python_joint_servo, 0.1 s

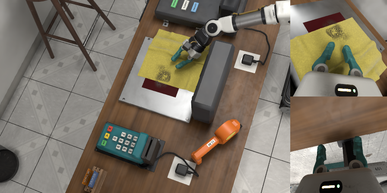R joints -41 21 -9 104 4 55 31, 399 46 53, 0 0 -100, 0 -100 0, 72. L joints 20 67 3 45 117 -29 73, 707 479 41, 56 61 -55, 73 -68 -1, 20. Torso joints 611. Camera 437 1037 1256, 26 -29 -92, -92 -36 -14
right.servo_j([-0.718, 0.370, -0.155, 1.820, 0.068, 0.957, 0.534])
right.gripper.move(0.072)
left.servo_j([0.347, 1.173, 0.054, 0.777, 2.050, -0.504, 1.276])
left.gripper.move(0.020)
torso.move(0.611)

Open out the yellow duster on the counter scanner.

left.servo_j([0.344, 1.189, 0.048, 0.777, 2.044, -0.492, 1.299])
